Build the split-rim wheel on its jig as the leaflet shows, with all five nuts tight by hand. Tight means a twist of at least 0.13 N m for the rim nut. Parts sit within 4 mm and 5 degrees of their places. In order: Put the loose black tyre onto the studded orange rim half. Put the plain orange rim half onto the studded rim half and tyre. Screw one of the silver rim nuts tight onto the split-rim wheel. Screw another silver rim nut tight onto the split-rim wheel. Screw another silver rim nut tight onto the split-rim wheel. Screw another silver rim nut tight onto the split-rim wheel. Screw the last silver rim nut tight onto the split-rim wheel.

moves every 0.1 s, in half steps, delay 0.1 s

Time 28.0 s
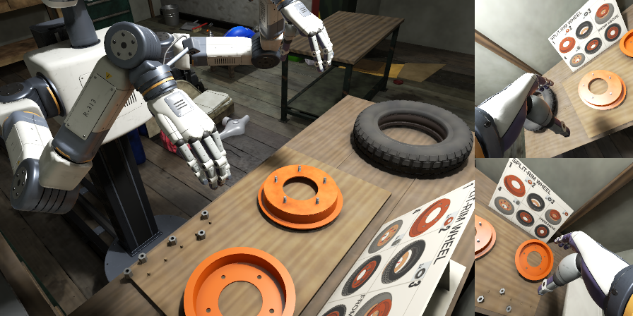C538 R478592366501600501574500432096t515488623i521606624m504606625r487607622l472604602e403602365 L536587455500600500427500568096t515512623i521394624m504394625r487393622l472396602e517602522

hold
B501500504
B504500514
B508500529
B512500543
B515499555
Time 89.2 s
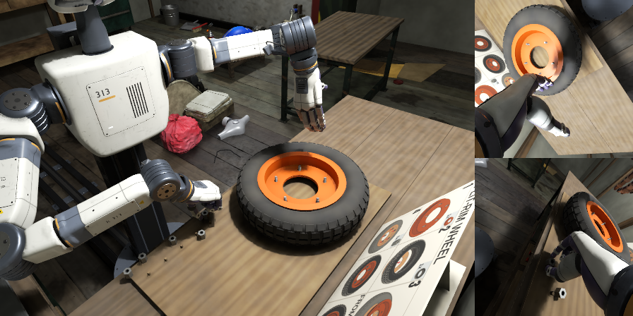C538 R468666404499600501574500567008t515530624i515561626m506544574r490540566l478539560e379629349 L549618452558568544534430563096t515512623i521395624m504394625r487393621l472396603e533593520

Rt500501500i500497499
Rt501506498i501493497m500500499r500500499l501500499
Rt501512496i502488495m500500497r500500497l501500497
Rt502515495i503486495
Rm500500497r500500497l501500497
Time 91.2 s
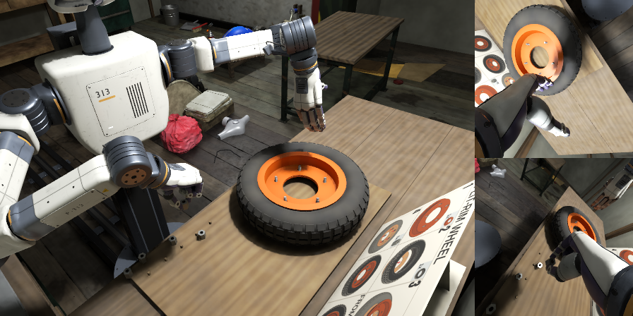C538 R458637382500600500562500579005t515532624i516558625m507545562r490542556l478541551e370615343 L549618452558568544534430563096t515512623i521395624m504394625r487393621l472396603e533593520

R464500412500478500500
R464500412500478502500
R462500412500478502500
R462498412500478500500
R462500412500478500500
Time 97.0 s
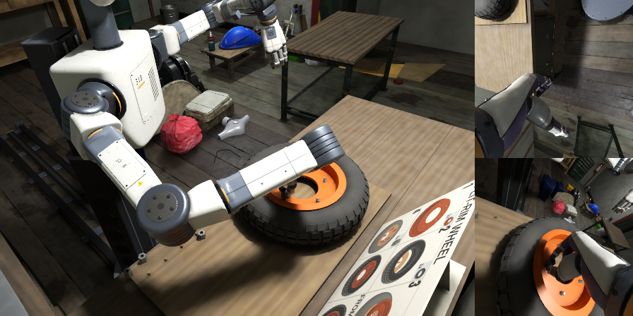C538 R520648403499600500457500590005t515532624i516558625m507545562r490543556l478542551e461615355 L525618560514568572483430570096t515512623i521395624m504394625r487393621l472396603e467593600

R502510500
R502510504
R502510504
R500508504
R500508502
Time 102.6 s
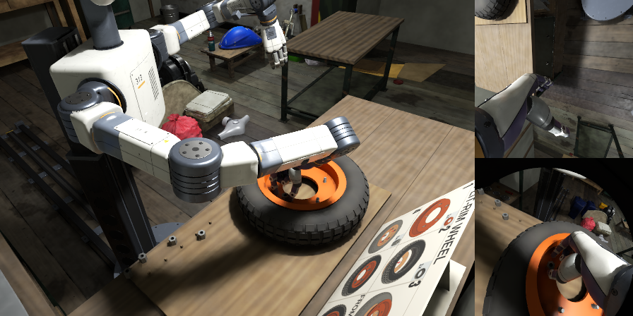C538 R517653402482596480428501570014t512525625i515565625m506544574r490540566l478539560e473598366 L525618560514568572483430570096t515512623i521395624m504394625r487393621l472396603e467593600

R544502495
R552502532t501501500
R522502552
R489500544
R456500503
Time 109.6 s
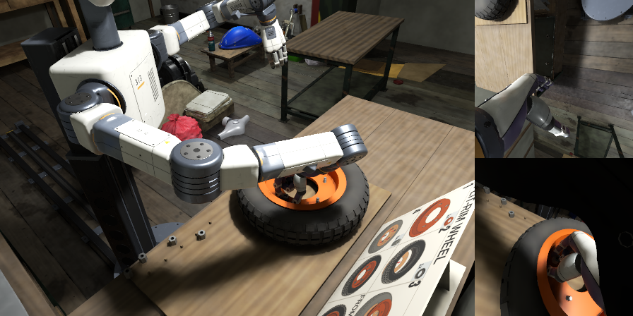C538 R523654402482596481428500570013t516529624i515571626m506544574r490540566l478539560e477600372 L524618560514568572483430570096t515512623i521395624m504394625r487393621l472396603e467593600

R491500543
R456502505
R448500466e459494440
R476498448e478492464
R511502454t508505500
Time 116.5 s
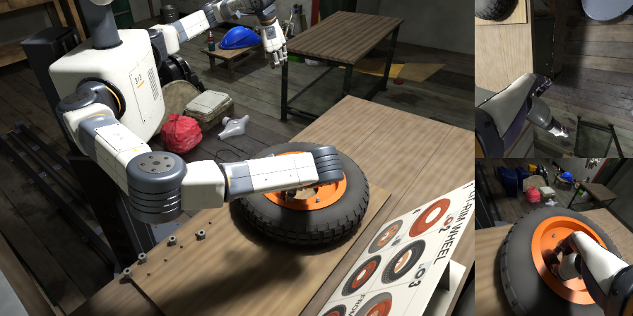C538 R520654403473596500505501600000t506537622i517559625m507545563r490543556l478542551e461593352 L525618560514568572483430570096t515512623i521395624m504394625r487393621l472396603e467593600

Rt523540477
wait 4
R500500500500500500500
hold
hold
R502500502
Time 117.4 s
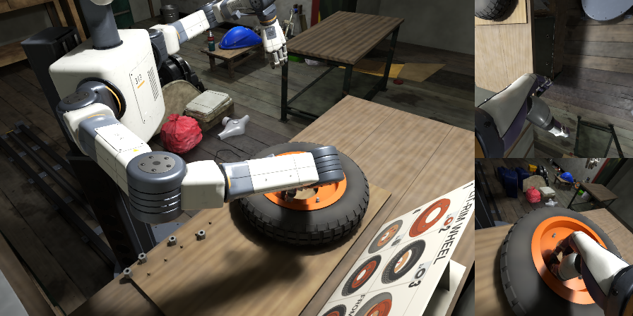C538 R521654403473596500505501600001t508536623i517559625m507545563r490543556l478542551e461593352 L525618560514568572483430570096t515512623i521395624m504394625r487393621l472396603e467593600

R500500500
hold
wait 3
R502498502500492500500t513522492i502479491
R502498502500484500500t500499500i500499500
R504498502500478500500t500498500i501502500
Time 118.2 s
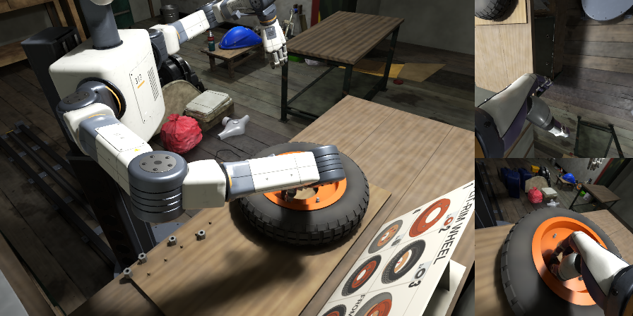C538 R520654403473596499501501600002t507535623i516560625m507545563r490543556l478542551e461593352 L525618560514568572483430570096t515512623i521395624m504394625r487393621l472396603e467593600

R504496502500478500500t501497500i501504500
R502492500500478500500t503493500i500506500m500500502r500499502l500499501
R500488500500482500500t506492501i499507500m500499506r500497503l501498505
R500480502500484500500t506495501i499503500r500498506l500499504
R500470502500488500500t504499501i499499500m500500506r500499504l501498504
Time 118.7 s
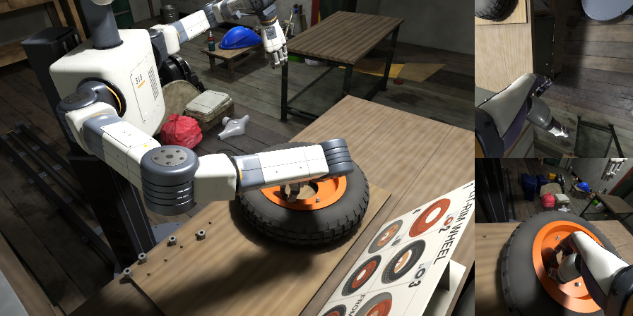C538 R521652403474596495484501599014t511527624i516568625m507544567r490540559l478540554e465594356 L525618560514568572483430570096t515512623i521395624m504394625r487393621l472396603e467593600

R498454502500492500500m499500505l501499504e502476504
R492442499500496500500t501501500m499500502r500500502l501499504e491466495
R464436486500496498500m500500502r500500502
R433440473502496496500m500500502r500500502
R405460462503492494500r500500502
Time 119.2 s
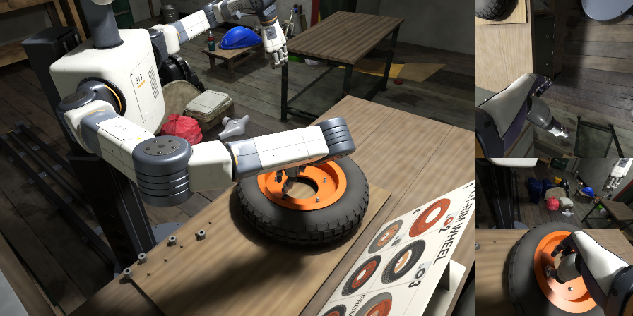C538 R517640402475597493478501597013t514527624i515566625m506544572r490540564l479539559e464588355 L525618560514568572483430570096t515512623i521395624m504394625r487393621l472396603e467593600

R391482458505490493500r500500502
R384496457505490491500e390502434
R387500459503490492500e387506442
R387500461503490492500e386508453
R385500459505488493500
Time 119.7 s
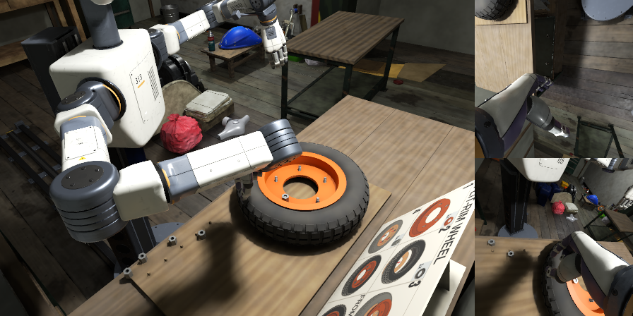C538 R490636392483598494470500595013t514527624i515566625m506544573r490540566l479539559e439587339 L525618560514568572483430570096t515512623i521395624m504394625r487393621l472396603e467593600

R386498457505488491500
R386500455503488492500
R384500457503490492500
R384500457505488493500
R384500457505488493500
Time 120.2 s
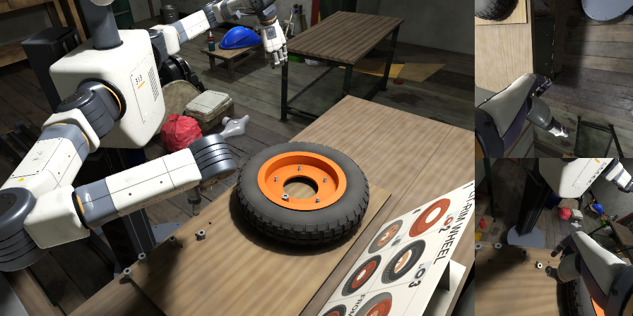C538 R463636381491600496461500592013t514527624i515566625m506544574r490540566l479539559e409592332 L525618560514568572483430570096t515512623i521395624m504394625r487393621l472396603e467593600

R386504457503488492500
R391518460503490494500
R401534465503492494500e385534537
R427558474502494498500
R452576483502496498500
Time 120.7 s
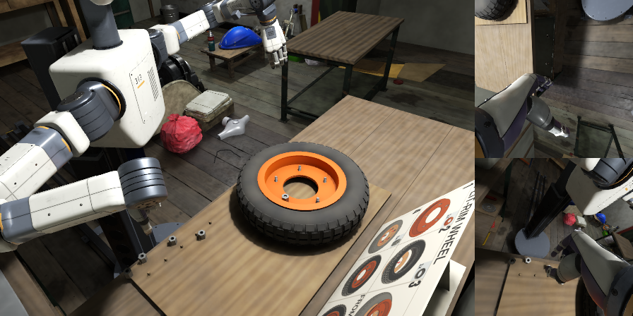C538 R436642371499600499453500588013t514527624i515566625m506544574r490540566l479539559e373601338 L525618560514568572483430570096t515512623i521395624m504394625r487393621l472396603e467592600

R475580489
R487570493
R493542495
R498518498
hold
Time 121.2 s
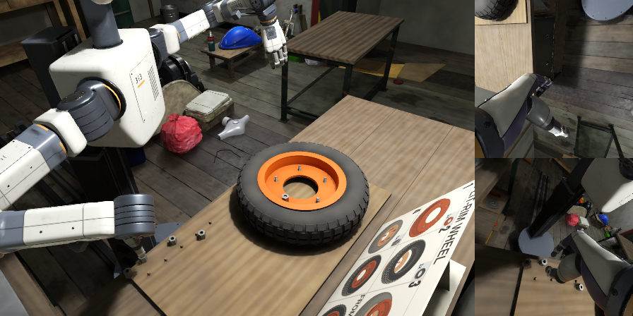C538 R432655370499600500453500588013t514527624i515566625m506544574r490540566l479539559e368601340 L525618560514568572483430570096t515512623i521395624m504394625r487393621l472396603e467592600

hold
hold
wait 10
R495522507t501496500i500504500
R491544513500498500500e498502500
R493556513e502502498
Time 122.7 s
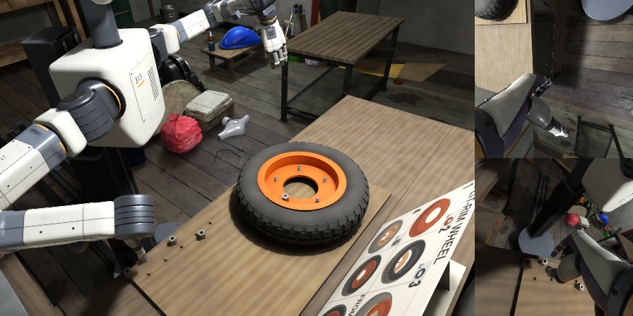C538 R432657370499600500453500588014t515526624i515567625m506544574r490540566l479539559e368601340 L525618560514568572483430570096t515512623i521395624m504394625r487393621l472396603e467592600

R499550506t500499500m500499501e508504497
R500530502e508498497
hold
R498502500
hold
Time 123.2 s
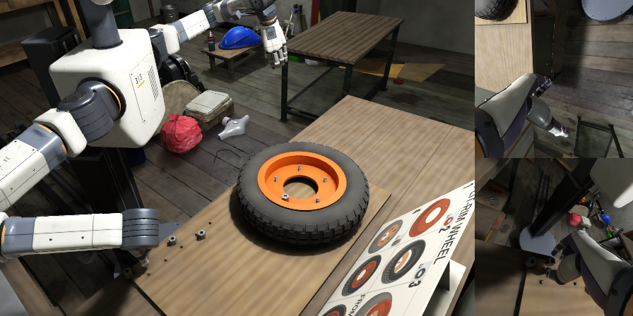C538 R431666372499600500452500588018t515523624i516570625m506543575r490540566l479539559e370601340 L525618560514568572483430570096t515512623i521395624m504394625r487393621l472396603e467593600

hold
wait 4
Rt500505500i500495500
hold
Ri500495500
Rt500504500i500495500
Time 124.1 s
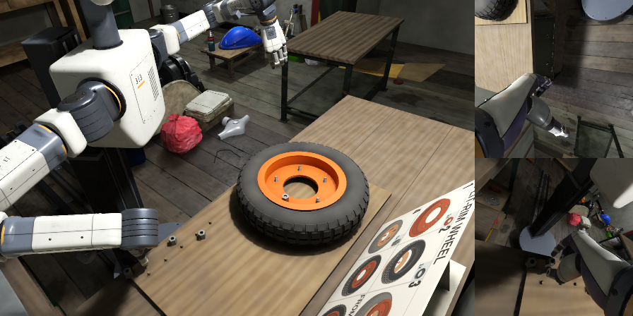C538 R431666372499600500452500588012t515528624i516566626m506543575r490540566l479539559e369601340 L525618560514568572483430570096t515512623i521395624m504394625r487393621l472396603e467593600

Ri500495500
Rt500503500i500495500
Rt499503500i500494500
Rt500504500i500499500
Rt500503499i500495498m500500499
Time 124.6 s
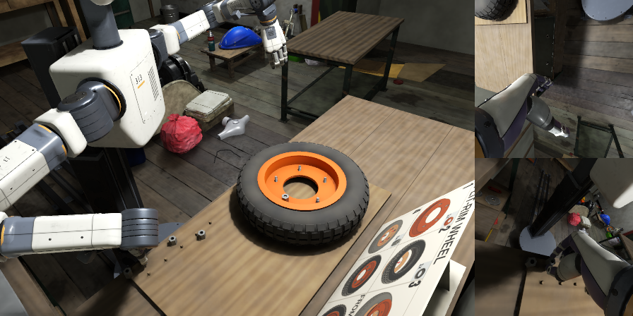C538 R431666372499600500452500588006t515531624i515560626m506543575r490540566l479539559e369601340 L525618560514568572483430570096t515512623i521395624m504394625r487393621l472396603e467593600

Rt501509497i502490496m500500497r500501498l500501498
Rt502513495i503485494r500500497l501500497
Rt501514496i502487496m500500497r500500497l501500497
R502490500i502487496m500500497r500500497l501501497
R504462502m500500497r500500497l501500498
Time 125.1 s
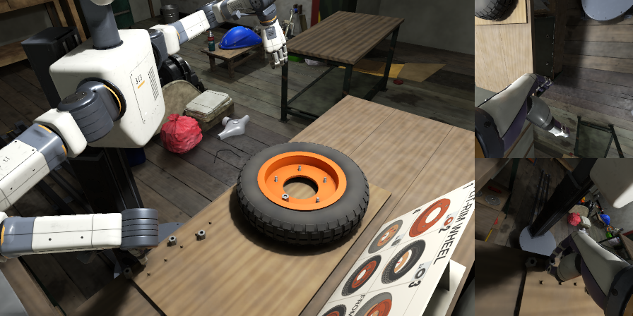C538 R431666372499600500452500588004t515532624i516559625m506543571r490540562l479539556e369601340 L525618560514568572483430570096t515512623i521395624m504394625r487393621l472396603e467593600

R506428503m500500497r500500497l500500498
R509400505t502514496m500500497r500500497l500500498e502510502
R517392508
R538396516500504500500m500500497r500501498l500501498
R561420525500508502500
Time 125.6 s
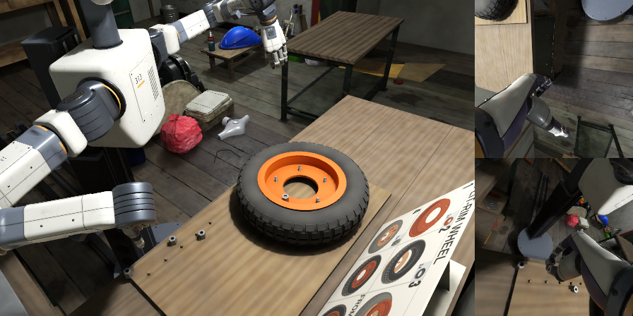C538 R433648372500600500452500588004t515532624i516559626m506544567r490540559l479540553e370602340 L525618560514568572483430570096t515512623i521395624m504394625r487393621l472396603e467592600

R588454534500512502500m500500497r500501498l500501499
R607480540500514502500
R614496543500516500500
R614500545500516500500m500501499r499502499l500501499
R614500545500516498500
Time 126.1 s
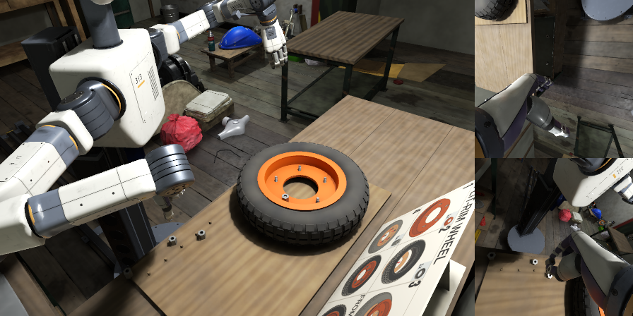C538 R456637382498600499462500592004t515532624i516559626m506544563r490541556l478541551e398594332 L525618560514568572483430570096t515512623i521395624m504394625r487393621l472396603e467593600

R612498546500516498500
R614498545502518498500
R612500546502516498500e608476516
R612502546500516498500e603476521
R612502546500516498500e604478528
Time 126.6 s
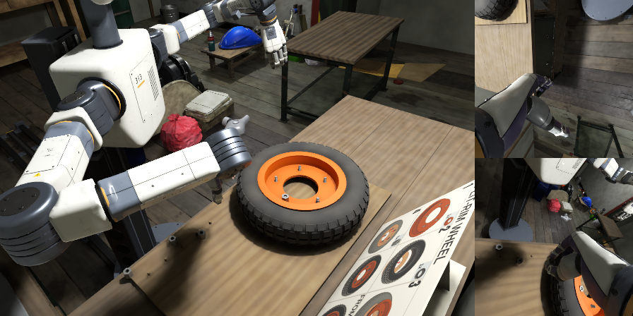C538 R481637392498600500473499596005t515532624i516559626m506545563r490543556l478542551e420590333 L525618560514568572483430570096t515512623i521395624m504394625r487393621l472396603e467593600

R614502545500518498500e600488533
R616504545500518498500e601488541
R616502545500516498500e596490545
R614502545500516498500t503513496e594492552
R614500543500516498500e589494556
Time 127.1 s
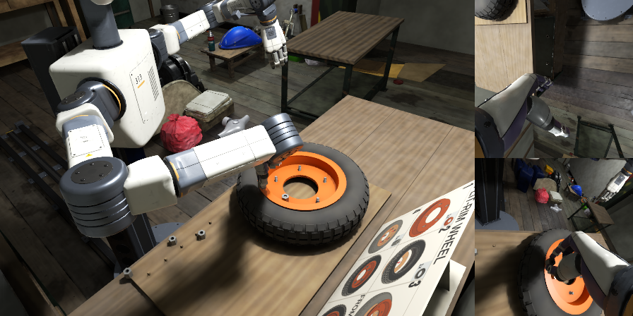C538 R511637405498600500488500599005t515532624i516559626m506545563r490543556l478542551e449586344 L525618560514568572483430570096t515512623i521395624m504394625r487393621l472396603e467593600

R614500543500516498500e588498563
R614502543500516498500e584500569
R607508542500516498500e579502572
R599524539500514498500
R584540533500512498500
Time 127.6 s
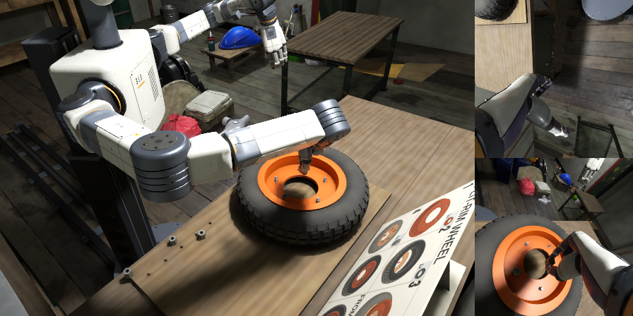C538 R536638414498600500500500600005t516532624i516559626m506545563r490543556l478542551e466586358 L525618560514568572483430570096t515512623i521395624m504394625r487393621l472396603e467593600

R557554522
R533550510
R512532503
hold
hold
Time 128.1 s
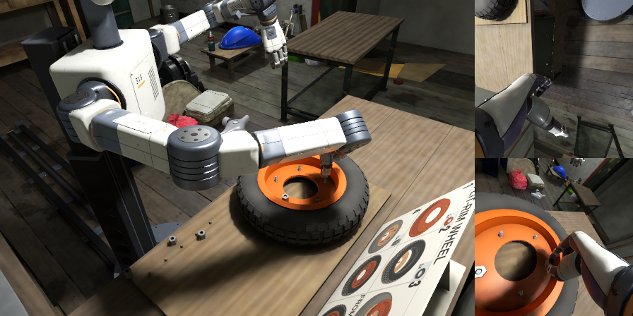C538 R549648420498600501505500600005t516532624i516559626m506545563r490543556l478542551e475592369 L525618560514568572483430570096t515512623i521395624m504394625r487393621l472396603e467593600

hold
hold
hold
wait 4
R502500500
R504504500
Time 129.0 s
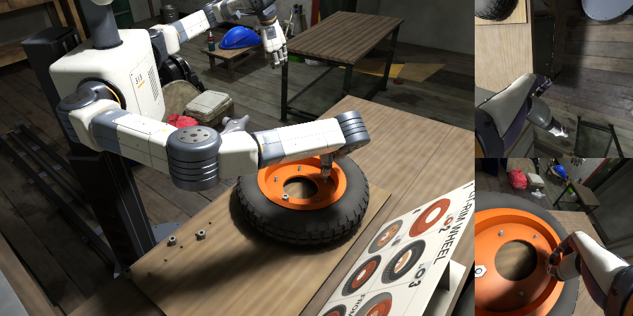C538 R549648420499600500505500600005t516532624i516559626m506545563r490543556l478542551e475592368 L525618560514568572483430570096t515512623i521395624m504394625r487393621l472396603e467593600

R506508501
R506510501
R506508503
R504508502
R500508502
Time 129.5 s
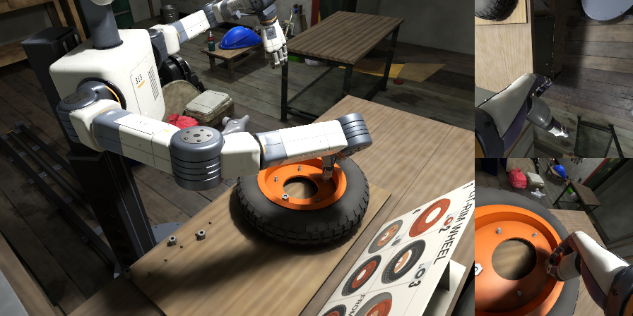C538 R550649420499600500505500600005t516532624i516559626m506545563r490543556l478542551e476593370 L525618560514568572483430570096t515512623i521395624m504394625r487393621l472396603e467593600

R500510500
R500512500t500513496i502486495
R500510500
R500508500
hold
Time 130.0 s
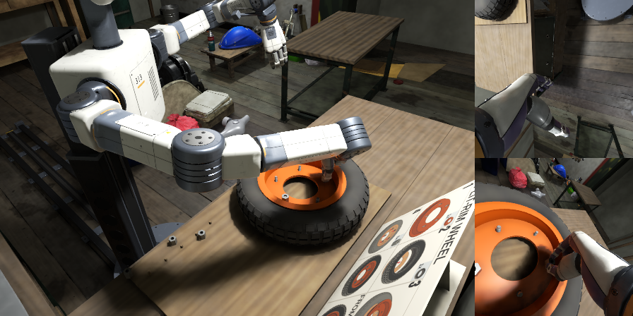C538 R550652420499600500505500600002t516533624i517557625m506545563r490543556l478542551e477595370 L525618560514568572483430570096t515512623i521395624m504394625r487393621l472396603e467593600

hold
hold
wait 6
R498504498499488490500t501509498i501491497e495494494
R496504498500476480500t500501500i500498500
R494506497501466476500t500498500i500502500
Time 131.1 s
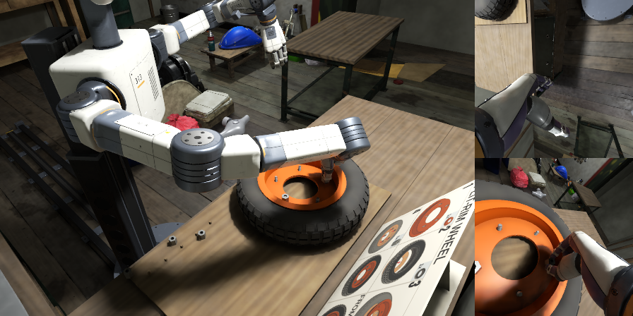C538 R550652420503600500500500600005t516531624i516559626m506545563r490543556l478542551e476594370 L525618560514568572483430570096t515512623i521395624m504394625r487393621l472396603e467593600

R494506497501466476500t500496500i500503500
R494506497501466474500i500503499
R492502497501468476500t500498500
R477502493500478484500t500501500
R467498490e476494468
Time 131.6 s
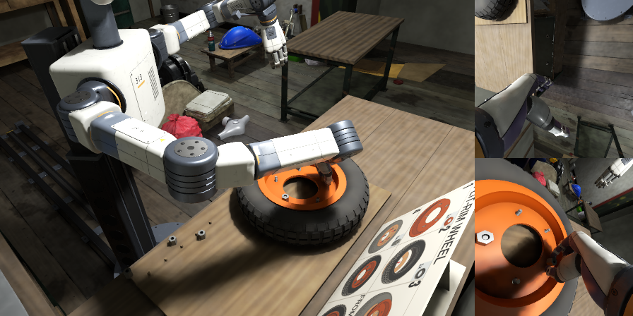C538 R548653419524597505472502596011t516528624i516563625m506545563r490543556l478542551e472596364 L525618560514568572483430570096t515512623i521395624m504394625r487393621l472396603e467593600

R476500481t499501500i499502500m500500502r500499502l500499501e479490474
R498500478m500499505r500498504l500499503
R533502490m500499504r501497505l501498506
R556502514m500499507r500499506
R542502537i500499500l500499502
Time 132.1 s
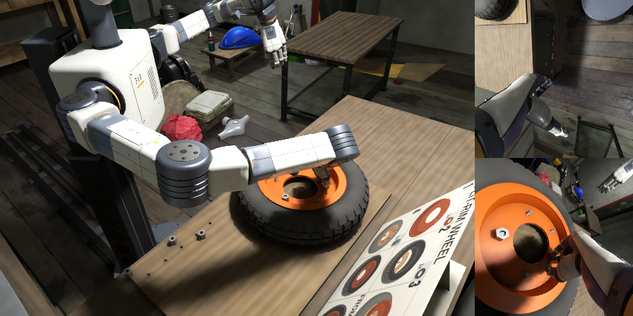C538 R549653417524597505471502596012t516529624i516569626m507543568r490540561l479539556e473596365 L524618560514568572483430570096t515512623i521395624m504394625r487393621l472396603e467593600

R513500543m500500505r500501503l500500502
R465502526r500500502
R441498495r500500502e462486448
R454498465m500500501l500500502
R489496457t504507499
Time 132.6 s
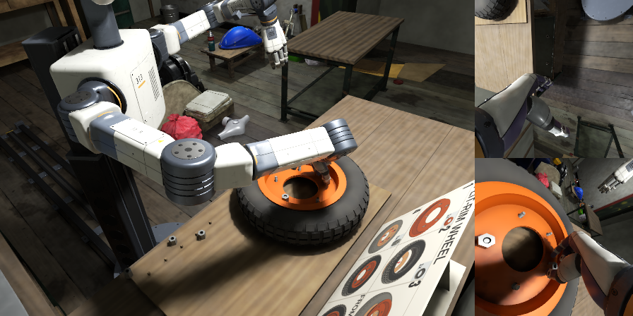C538 R545653421524597505471502596014t513525625i515565625m507543573r490541565l478539558e472596364 L525618560514568572483430570096t515512623i521395624m504394625r487393621l472396603e467593600

R535500474t501502500r500499501
R561504505
R544504535
R513500541i499495499
R464502524e483488476
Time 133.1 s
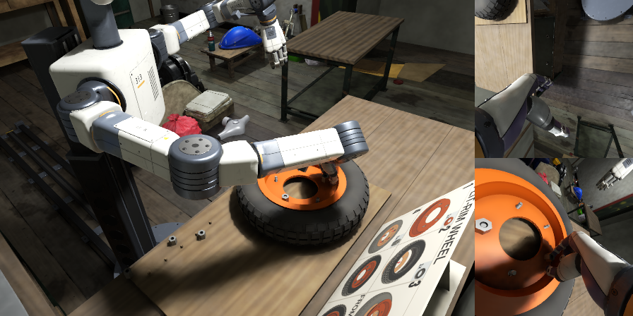C538 R552653420524597505471502596010t515529625i515566626m507543574r490540566l478539560e475597368 L525618560514568572483430570096t515512623i521395624m504394625r487393621l472396603e467593600

R441498495
R454498467
R489498459t504506499
R537500476t501502499
R561504507
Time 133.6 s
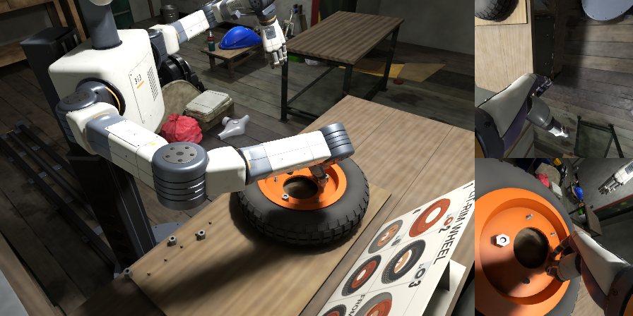C538 R547653416525597505472502596009t516529624i515564625m507543574r490540566l478539560e471596363 L524618560514568572483430570096t515512623i521395624m504394625r487393621l472396603e467593600

R544502537
R515500541e517492522
R464500524e483486476
R439498493e460486446
R452498465t502502500
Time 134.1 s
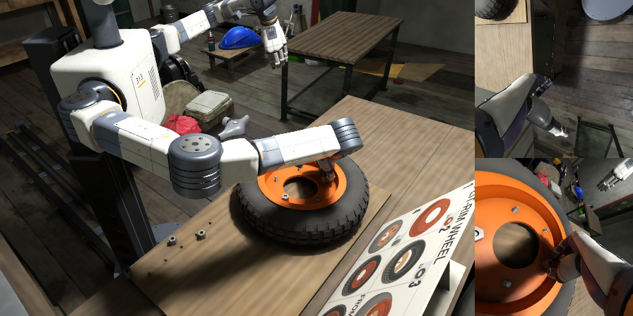C538 R549654422525597505471503596014t511524625i515565625m507543574r490540566l478539560e475596367 L525618560514568572483430570096t515512623i521395624m504394625r487393621l472396603e467593600

R487498457t504507500
R536500476t501503500
R561502505t500501500
R544502535t500499500
R513500541t500499500e516492520
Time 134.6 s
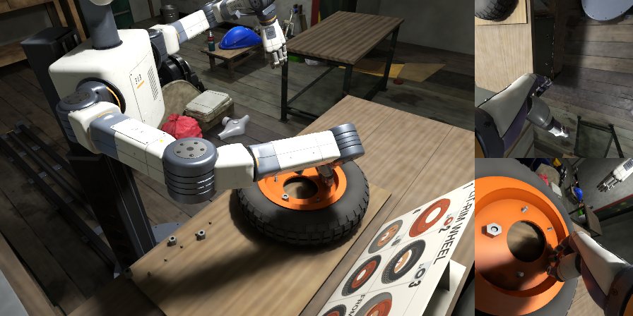C538 R552653419524597505471502596010t515529624i515566626m507543574r490540566l478539560e475597368 L525618560514568572483430570096t515512623i521395624m504394625r487393621l472396603e467593600

R464502524
R439498495
R454498465
R489498457t504507499
R537500474t501502500
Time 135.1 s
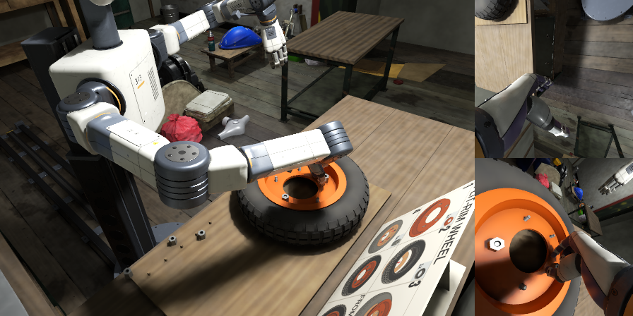C538 R544653417525597505471502596010t515528624i515564625m507543574r490540566l478539560e470596361 L524618560514568572483430570096t515512623i521395624m504394625r487393621l472396603e467593600

R561502507
R544500537e536498548
R513498543e512490519
R464500524e483486476
R439498493
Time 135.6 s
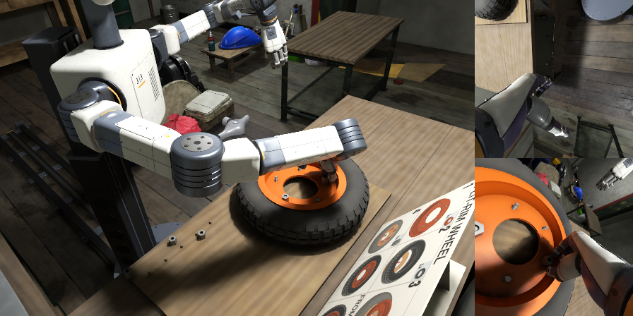C538 R551653423524597505471502596011t515528625i515565625m507543574r490540566l478539560e475596369 L525618560514568572483430570096t515512623i521395624m504394625r487393621l472396603e467593600

R454498465
R489498457t504507499
R537500476t501502499
R561504505
R544504535
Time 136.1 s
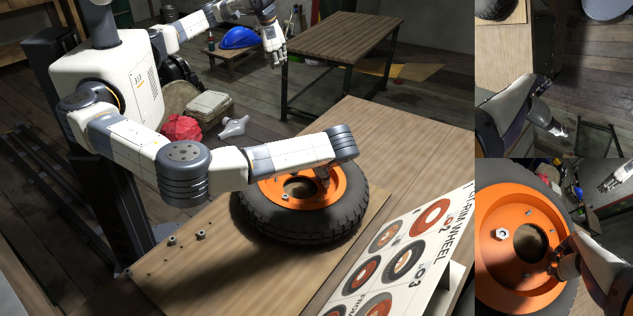C538 R549653417524597506471502596012t515529624i515569626m507543574r490540566l478539560e473597366 L524618560514568572483430570096t515512623i521395624m504394625r487393621l472396603e467593600

R513500541e516492520
R464502524
R439498497
R449500478
R477498478t504506500
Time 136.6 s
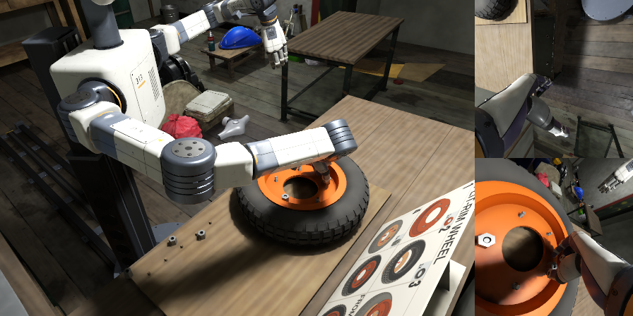C538 R545654421524597505471502596014t513525625i515564625m507543574r490540566l478539560e472595364 L525618560514568572483430570096t515512623i521395624m504394625r487393621l472396603e467593600

R500500484
Rt500501500
hold
Rt499499500
hold
